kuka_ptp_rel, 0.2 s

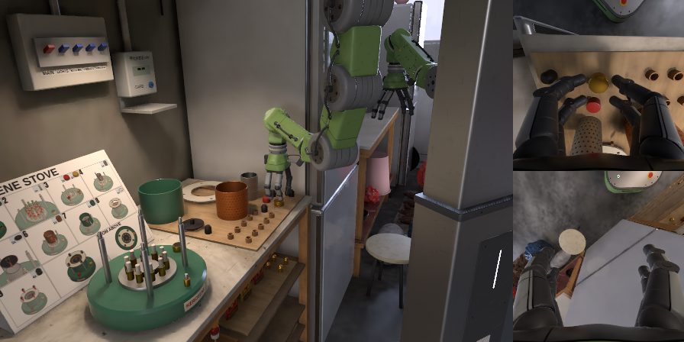R joints 14 -20 85 53 108 162 3, 466 -296 270, 0 0 -100, 0 100 0, 126, tips 18 -74 147, 18 74 147, -18 74 147, -18 -74 147. L joints -1 2 7 91 136 125 85, 457 193 50, 0 0 -100, -63 78 0, 36, tips 18 26 147, 18 -26 147, -18 -26 146, -18 26 146. Torso joints 803. Base. Camera -591 726 542, 87 -37 -33, -41 -91 -4

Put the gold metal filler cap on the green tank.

L: PTP_REL {A1 0.03, A2 0.56, A3 -0.98, A4 -1.16, A5 1.48, A6 -2.48, A7 1.45}
L: GRIP(35.4)
